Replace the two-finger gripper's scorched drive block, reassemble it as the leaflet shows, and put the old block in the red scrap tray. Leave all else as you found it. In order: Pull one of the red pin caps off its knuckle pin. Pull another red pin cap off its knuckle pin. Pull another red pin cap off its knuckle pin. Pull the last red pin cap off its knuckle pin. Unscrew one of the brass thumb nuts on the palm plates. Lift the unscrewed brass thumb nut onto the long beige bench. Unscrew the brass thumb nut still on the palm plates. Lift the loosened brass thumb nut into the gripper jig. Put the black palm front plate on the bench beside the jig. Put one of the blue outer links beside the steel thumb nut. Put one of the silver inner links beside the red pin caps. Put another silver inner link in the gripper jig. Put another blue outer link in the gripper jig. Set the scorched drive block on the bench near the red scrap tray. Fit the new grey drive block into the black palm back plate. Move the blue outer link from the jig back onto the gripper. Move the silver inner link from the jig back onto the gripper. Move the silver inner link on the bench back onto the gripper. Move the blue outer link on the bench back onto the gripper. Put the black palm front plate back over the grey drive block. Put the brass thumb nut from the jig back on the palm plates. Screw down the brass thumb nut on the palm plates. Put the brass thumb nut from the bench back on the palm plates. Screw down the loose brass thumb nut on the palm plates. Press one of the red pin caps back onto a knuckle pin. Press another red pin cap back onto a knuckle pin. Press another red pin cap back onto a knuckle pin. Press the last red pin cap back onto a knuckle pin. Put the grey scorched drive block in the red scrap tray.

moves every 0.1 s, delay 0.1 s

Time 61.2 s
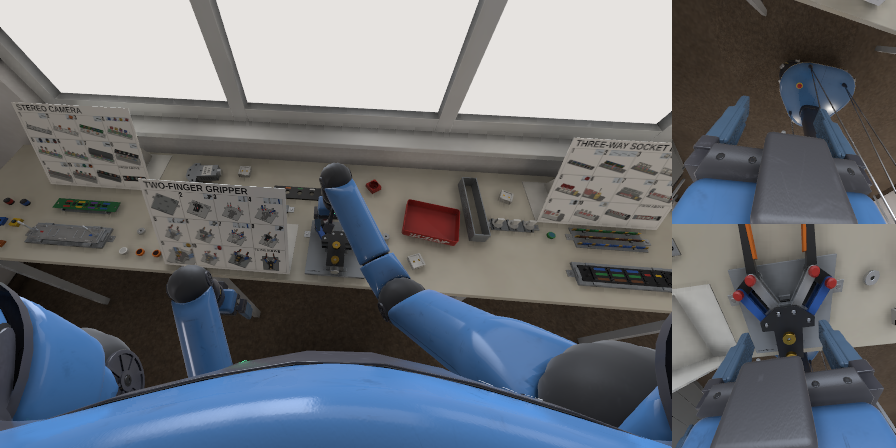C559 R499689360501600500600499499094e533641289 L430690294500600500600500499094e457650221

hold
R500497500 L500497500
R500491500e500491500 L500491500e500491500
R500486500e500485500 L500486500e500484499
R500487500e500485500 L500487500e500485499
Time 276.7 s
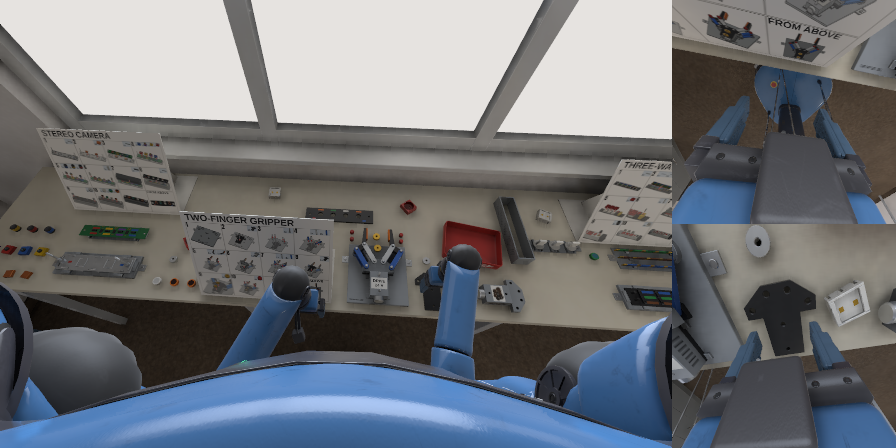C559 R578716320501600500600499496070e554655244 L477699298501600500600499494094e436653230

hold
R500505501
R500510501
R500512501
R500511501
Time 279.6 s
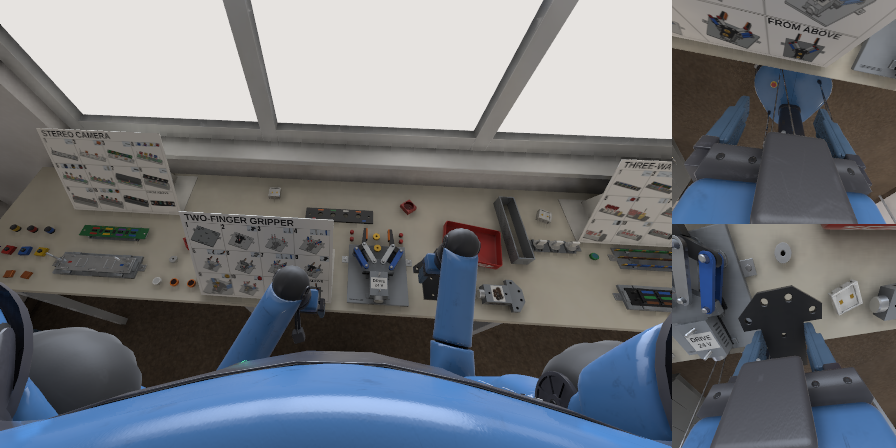C559 R569702323501600500600499496056e554655246 L477699298501600500600499494094e436653230

R450499509
R451499509
R455499508
R462500507
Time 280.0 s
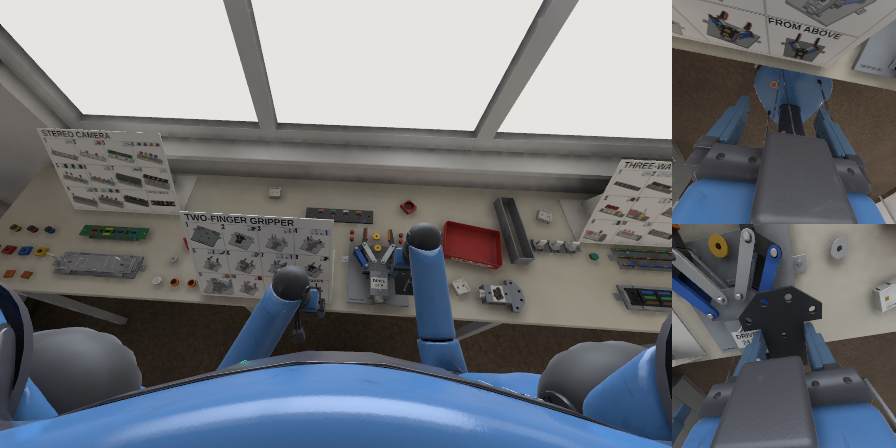C559 R548702327502600500600498496056e554655248 L477699298501600500600499494094e436653230

R470502505
R480503503
R489504502
hold
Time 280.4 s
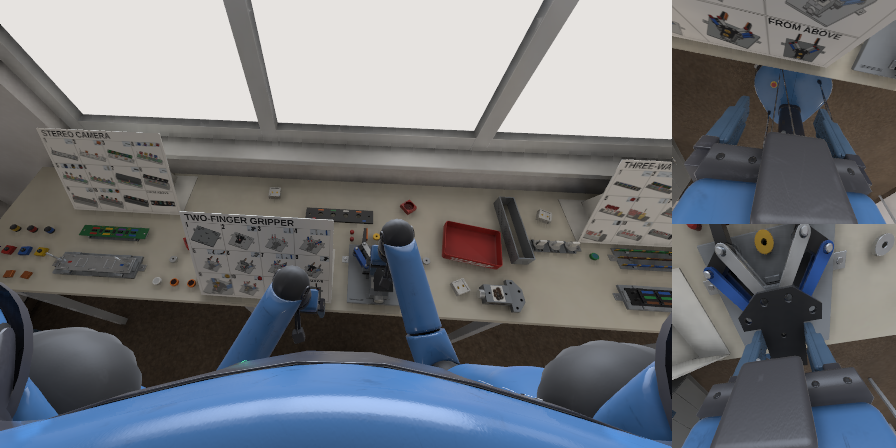C559 R535703329501600500600499496056e553655252 L477699298501600500600499494094e436653230

R499500500
hold
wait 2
R501501499500501500500
R501502497
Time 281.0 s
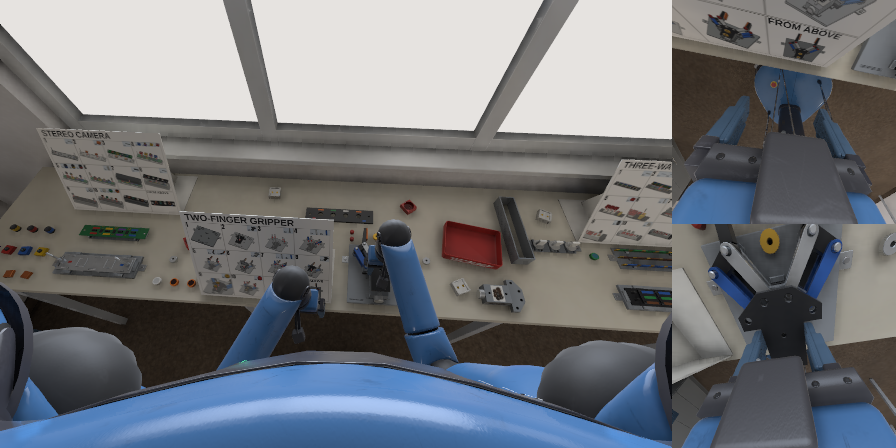C559 R534703329501600500600499496056e553655253 L477699298501600500600499494094e436653230

R501503497
R500504498
R500505499
R500505500
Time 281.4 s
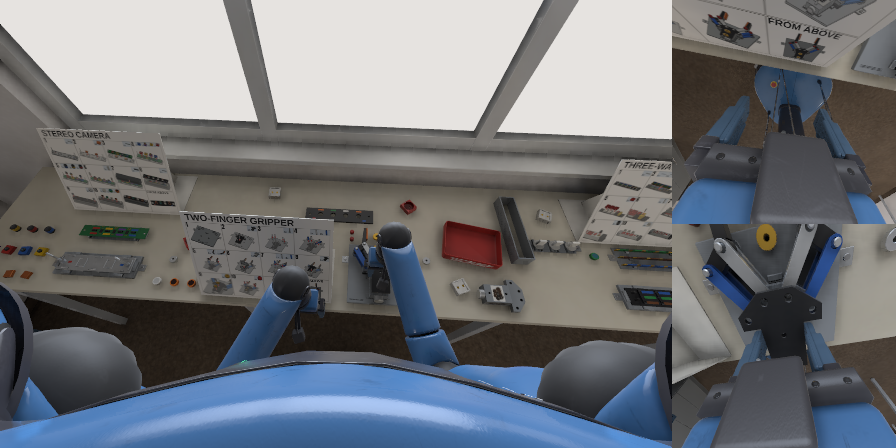C559 R534705328501600500600499495056e553655252 L477699298501600500600499494094e436653230

R500505500
R500504500
R500504500
R500504500
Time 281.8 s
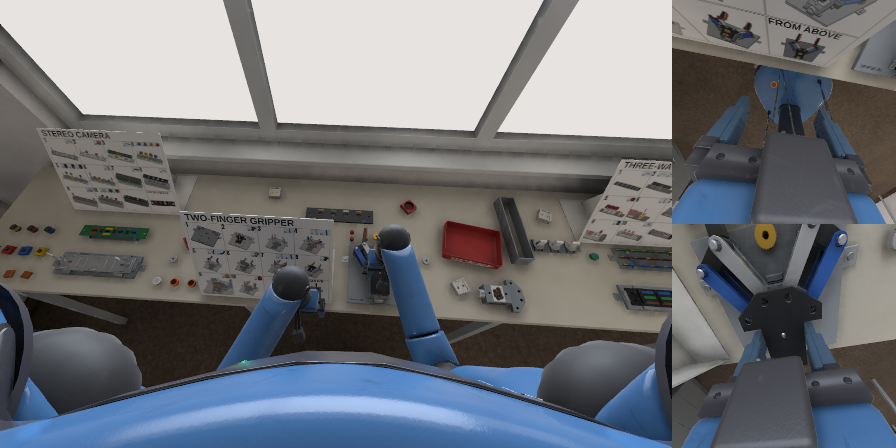C559 R534708328501600500600499495056e553655251 L477699298501600500600499494094e436653230

R500505499
R500505499
R501505499
hold
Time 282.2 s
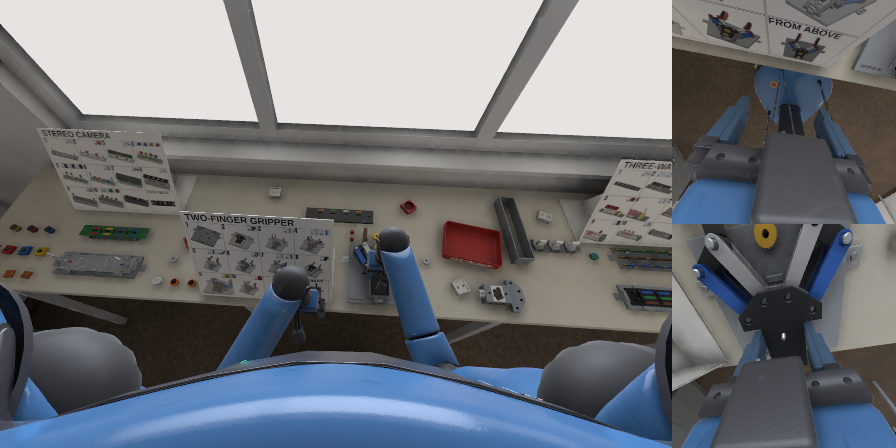C559 R534710328501600500600499495056e553655251 L477699298501600500600499494094e436653230

hold
hold
R500499500500500500500
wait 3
R500500500500500500514
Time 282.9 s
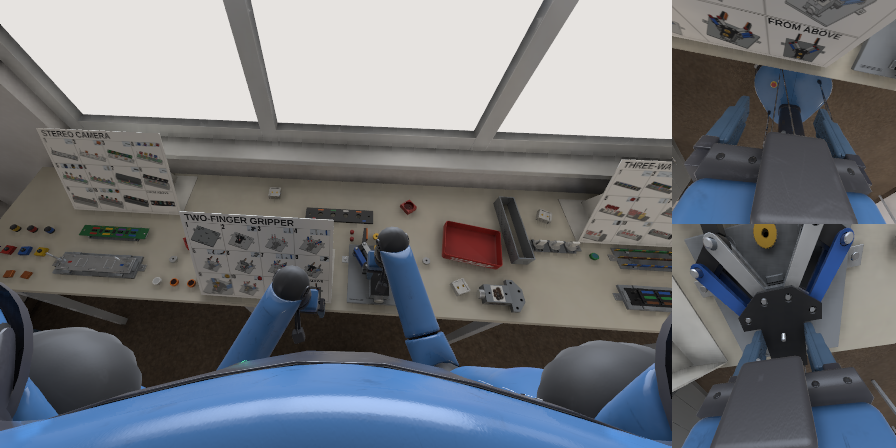C559 R534710328501600500600499495056e553655251 L477699298501600500600499494094e436653230

hold
R500500500500501500500
hold
hold
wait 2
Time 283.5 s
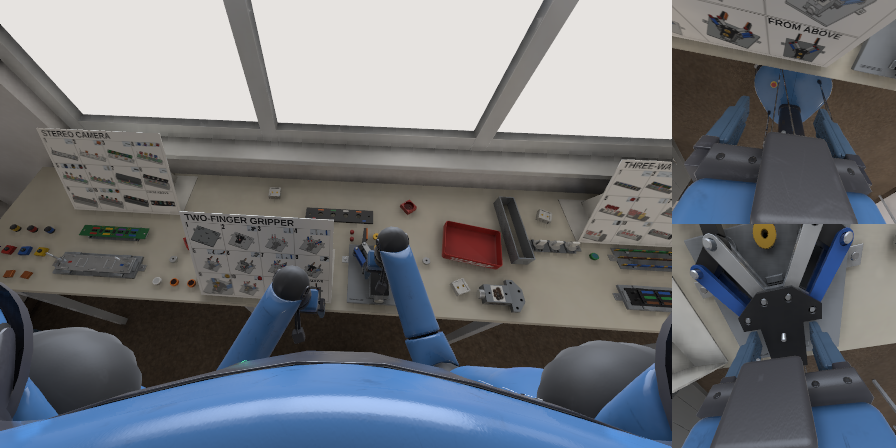C559 R534710328501600500600499495070e553655251 L477699298501600500600499494094e436653230

hold
R500492500500499500464
R500485502500497500500
R500484505500492500500
R501487509500486500500
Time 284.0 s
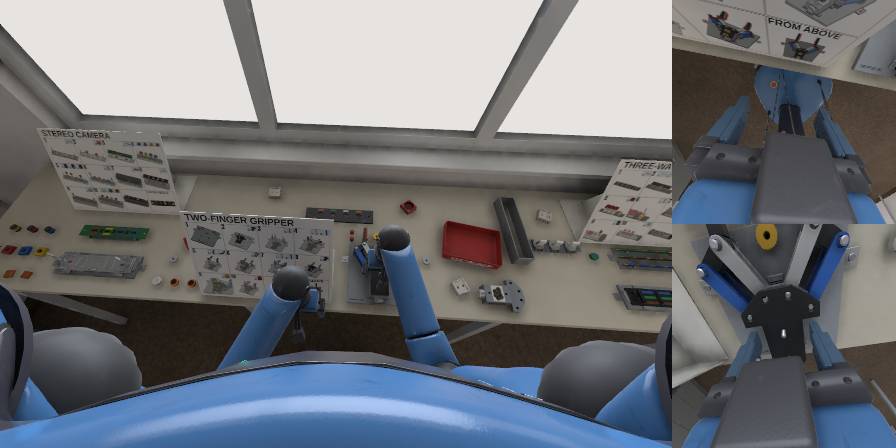C559 R534707328501600500600499497064e553655252 L477699298501600500600499494094e436653230

R501491516500477500500
R500495522500469500500
R501497523499462500500
R502499524500458500500
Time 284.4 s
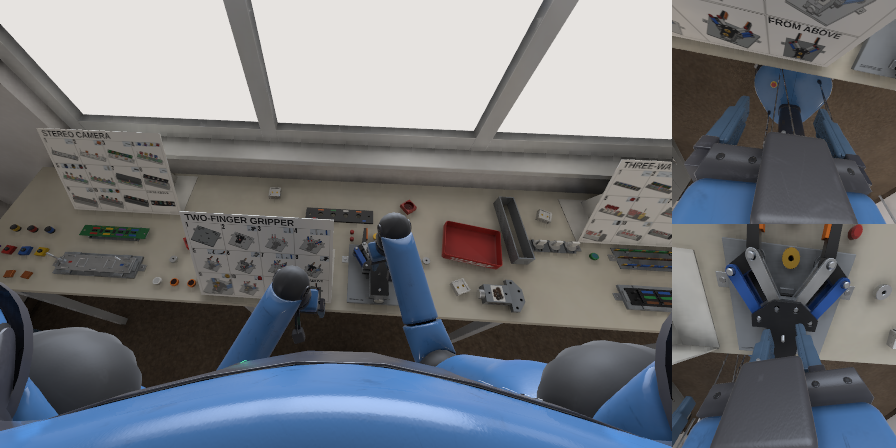C559 R534703335500600501595499530034e552654258 L477699298501600500600499494094e436653230

R502500525500456500500
R502500526500456500500
R502502527501458500500
R502504526501460500500
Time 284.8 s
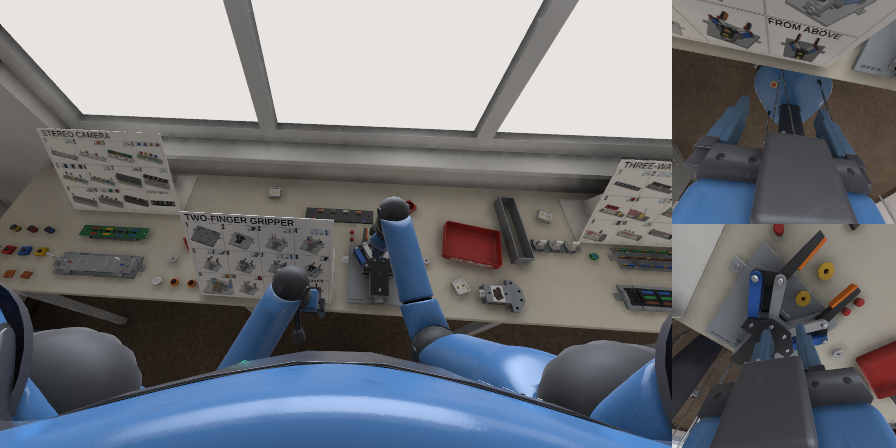C559 R535703347500600500557500583034e550652269 L477699298501600500600499494094e436653230

R502506520501468500500
R502509514501478500500
R501514508500487500500
R499517503500493500500
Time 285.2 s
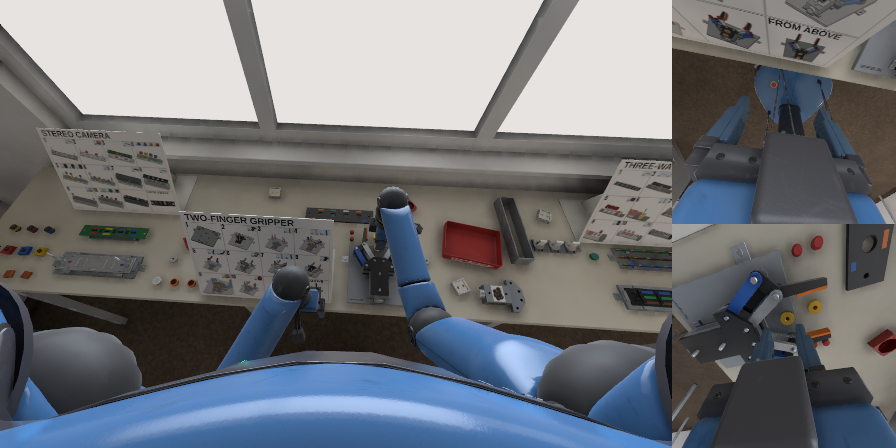C559 R536706356500600501511499599034e549649277 L477699298501600500600499494094e436653229

R499515500
R500511500
R500506500
hold
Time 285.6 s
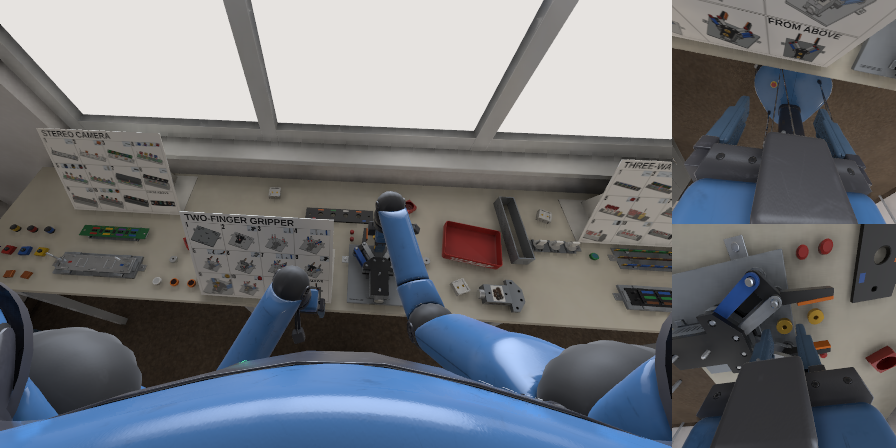C559 R535712357500600500505500600034e549649278 L477699298501600500600499494094e436653230

hold
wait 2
R500505500
R500510500
R501512501500500499500
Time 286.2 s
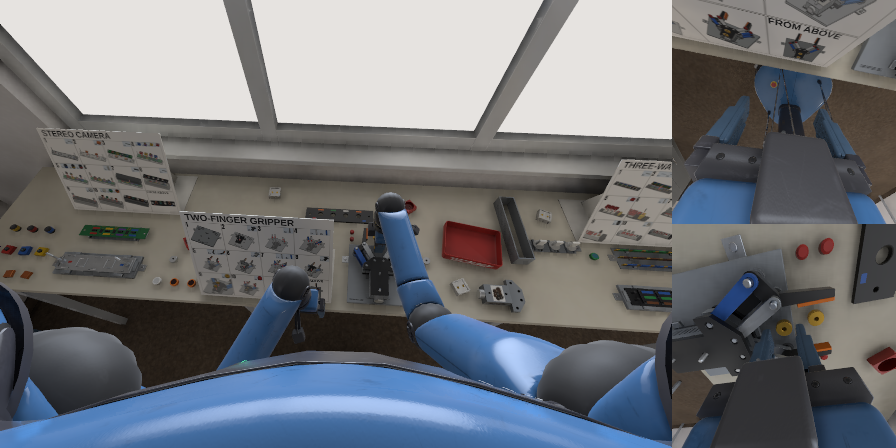C559 R535714357500600501505499600034e549649278 L477699298501600500600499494094e436653230

R501511501
R500509500
R500507499
R500504500
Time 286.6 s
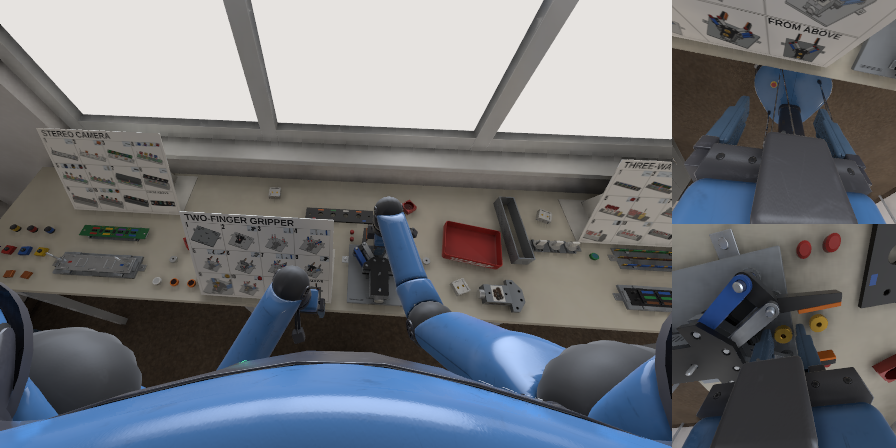C559 R536719357500600500505500600034e549648279 L477699298501600500600499494094e436653230

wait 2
R500500499500500500483
hold
R500500500
hold
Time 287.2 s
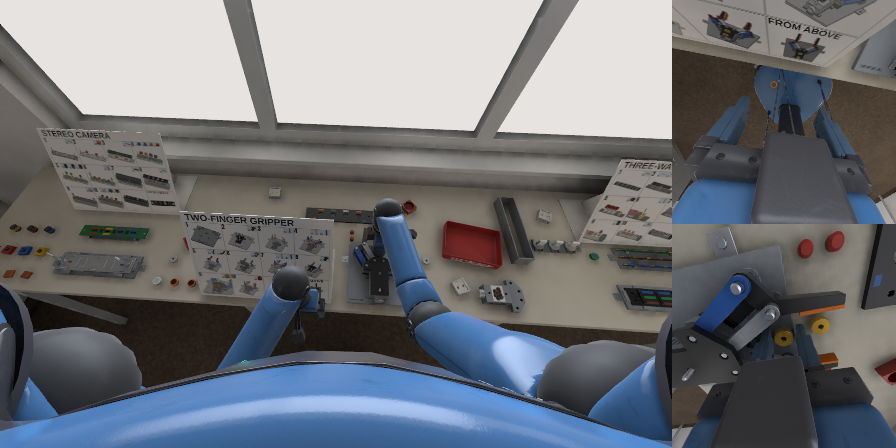C559 R536720357500600501505499600034e549648279 L477699298501600500600499494094e436653230

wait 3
R500500500500500500492
hold
hold
R499492500
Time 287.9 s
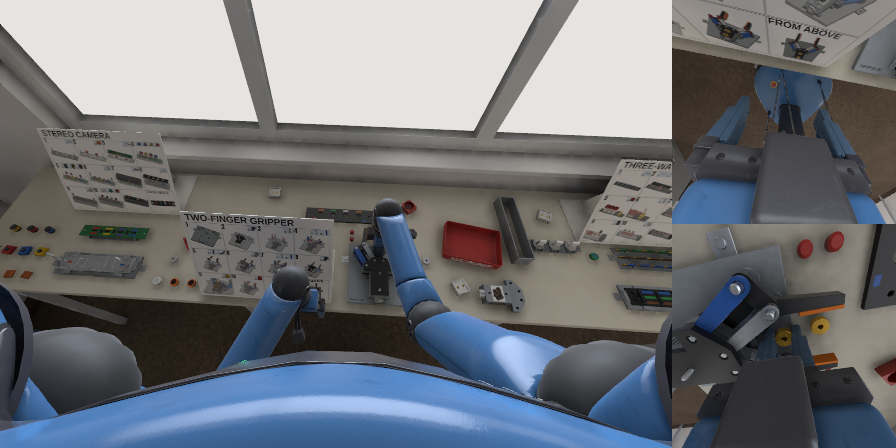C559 R536720358500600501505499600024e549648280 L477699298501600500600499494094e436653230

R499483500
R500475499
R501470498
R500472497500499500500
